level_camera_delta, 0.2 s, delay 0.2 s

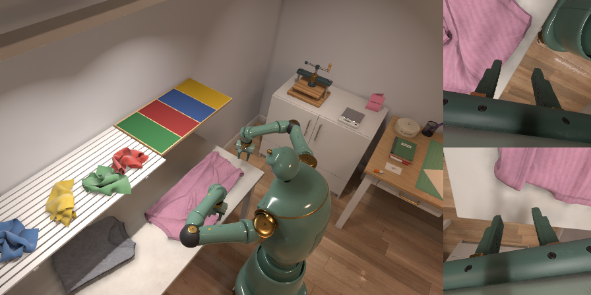R 248 1426 1356, 0 100 0, -96 0 28, 44. L 74 1418 912, 0 100 0, 93 0 -36, 47. Base. Camera 2302, 5 70 71, 100 -8 0

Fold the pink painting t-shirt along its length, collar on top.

R499505497499504498503 L505506507500493502500 B500500500
